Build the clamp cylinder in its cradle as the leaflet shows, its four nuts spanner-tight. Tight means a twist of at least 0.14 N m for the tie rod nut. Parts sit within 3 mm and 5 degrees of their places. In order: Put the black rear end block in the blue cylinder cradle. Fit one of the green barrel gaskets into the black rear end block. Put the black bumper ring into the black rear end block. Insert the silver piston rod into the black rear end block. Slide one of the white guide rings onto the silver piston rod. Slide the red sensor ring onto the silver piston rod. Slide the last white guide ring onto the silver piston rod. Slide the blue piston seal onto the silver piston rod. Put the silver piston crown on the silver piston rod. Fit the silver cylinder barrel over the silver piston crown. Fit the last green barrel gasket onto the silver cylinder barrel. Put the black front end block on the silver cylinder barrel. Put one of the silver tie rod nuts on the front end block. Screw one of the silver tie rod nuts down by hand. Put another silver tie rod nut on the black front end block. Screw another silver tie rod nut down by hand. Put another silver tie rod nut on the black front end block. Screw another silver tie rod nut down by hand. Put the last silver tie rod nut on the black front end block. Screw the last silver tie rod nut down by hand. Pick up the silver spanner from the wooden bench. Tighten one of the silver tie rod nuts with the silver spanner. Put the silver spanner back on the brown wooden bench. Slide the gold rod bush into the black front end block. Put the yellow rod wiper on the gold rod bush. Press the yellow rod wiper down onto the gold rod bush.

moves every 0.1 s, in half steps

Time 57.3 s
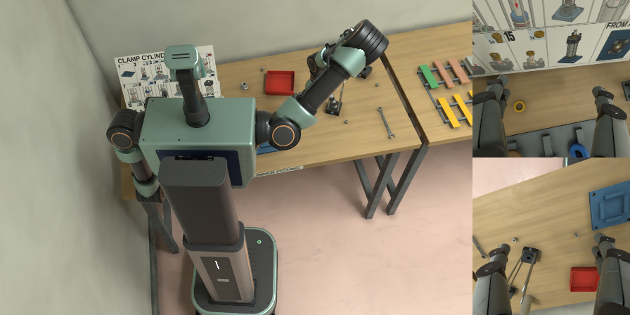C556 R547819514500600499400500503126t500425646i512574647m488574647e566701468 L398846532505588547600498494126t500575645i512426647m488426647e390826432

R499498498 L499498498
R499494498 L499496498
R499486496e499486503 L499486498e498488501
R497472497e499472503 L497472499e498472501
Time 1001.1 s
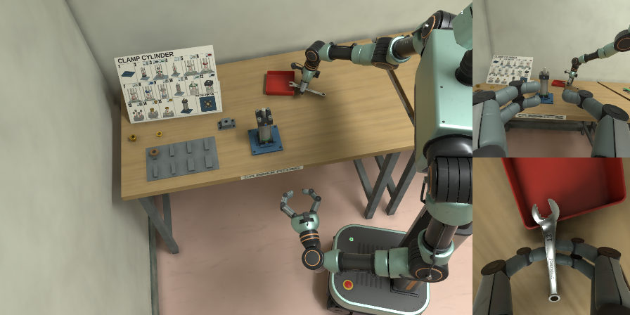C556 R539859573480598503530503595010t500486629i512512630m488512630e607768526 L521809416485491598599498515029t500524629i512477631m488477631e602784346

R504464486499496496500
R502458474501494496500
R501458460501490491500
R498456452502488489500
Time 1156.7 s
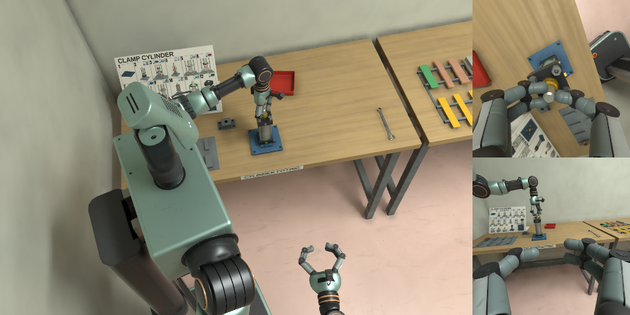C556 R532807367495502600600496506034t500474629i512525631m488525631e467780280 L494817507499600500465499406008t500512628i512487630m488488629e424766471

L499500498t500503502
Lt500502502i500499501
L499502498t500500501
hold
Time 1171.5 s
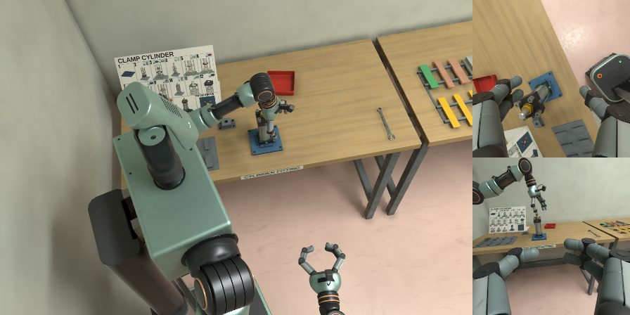C556 R532807367495502600600496506034t500474629i512525631m488525631e467780280 L507804483521597511467518407090t500554645i512447647m488447646e423775458

L531494443507500485500
L526496446508500487500
L523496450508500487500
L516496456507500489500
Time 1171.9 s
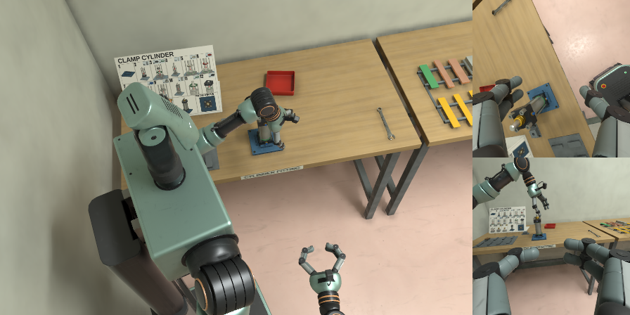C556 R532807366495502600600496506034t500474629i512525631m488525631e467780280 L514803472531594516469526409090t500554645i512447647m488447646e426782443

L514498461505500490500
L514498468504500492500
L512498475504500494500
L510496480504500494500
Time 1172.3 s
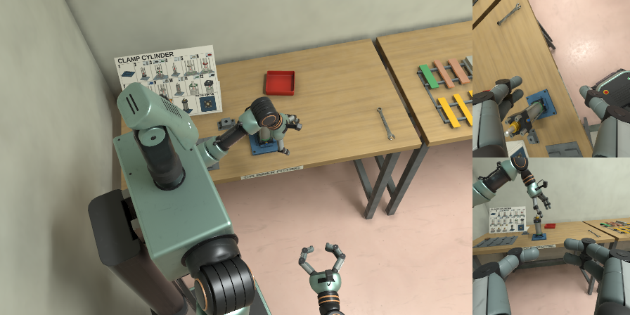C556 R532807366495502600600496506034t500474629i512525631m488525631e467780280 L517803465536591520471531410090t500554645i512447647m488447646e429785430

L507496485
hold
hold
hold
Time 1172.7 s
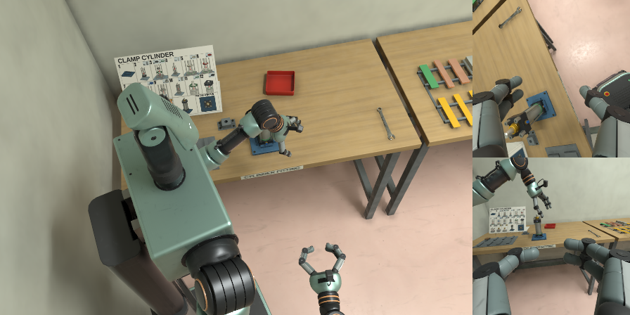C556 R532807366495502600600496506034t500474629i512525631m488525631e467780280 L518803463537590521471532410090t500554645i512447647m488447646e430785426

hold
hold
L498500501
hold
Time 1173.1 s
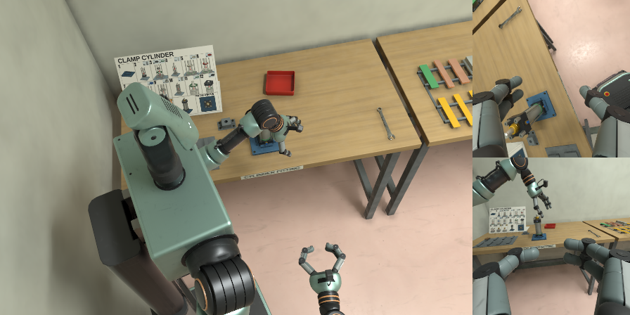C556 R532807366495502600600496506034t500474629i512525631m488525631e467780280 L518803463537590521471532410090t500554645i512447647m488447646e430785426

hold
hold
hold
hold
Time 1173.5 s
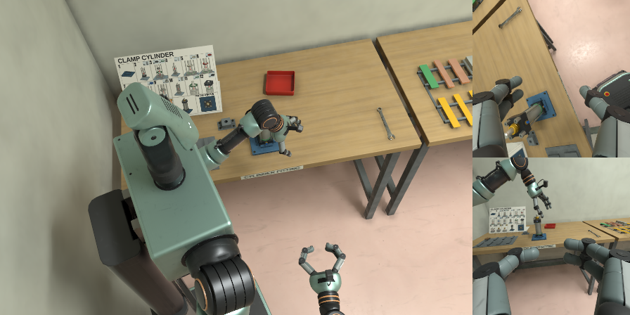C556 R532807366495502600600496506034t500474629i512525631m488525631e467780280 L518803464537590520471532410090t500554645i512447647m488447646e430785426

done
